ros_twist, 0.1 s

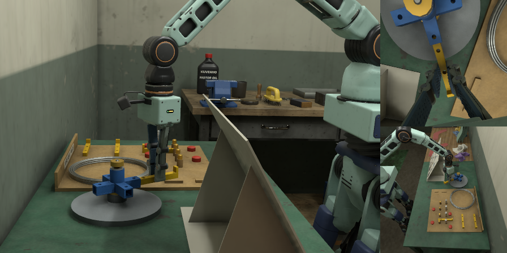R 593 130 922, 0 0 -100, 49 -87 0, 13. Base. Camera 640 1147 1249, -12 -97 -21, -99 11 4

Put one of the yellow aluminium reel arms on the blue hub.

twist: {linear: {x: 0.027, y: 0.016, z: 0.002}, angular: {x: 0.00, y: 0.00, z: 0.00}}
gripper: {position: 0.007}
cmd_vel: {linear: {x: 0.000, y: 0.000}, angular: {z: 0.00}}
